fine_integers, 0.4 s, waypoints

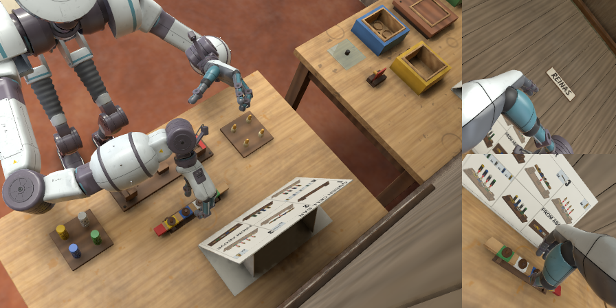R 794 80 83, 1 -17 -98, 100 7 0, 46, tips 22 24 153, 30 91 155, 6 92 154. L 653 222 354, 64 -76 12, -69 -64 -34, 119, tips 21 14 152, 30 -130 154, 6 -130 154. Base. Camera 1194 -291 1449, -31 36 -88, 57 81 14
79366,7963,8294,20462,22028,-1776,4640,2153,2449,15348,2972,9108,15513,592,9150,15449,65317,22190,35394,15201,-10635,20322,11900,2138,1353,15193,2993,-12956,15361,579,-13007,15449,0,0,0

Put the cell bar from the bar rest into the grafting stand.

79158,8025,3391,20411,22070,-1777,4609,2167,2448,15354,2968,9102,15515,593,9112,15497,65346,22196,35393,15201,-10632,20322,11900,2134,1348,15195,2993,-12955,15362,579,-13005,15449,15,0,-1
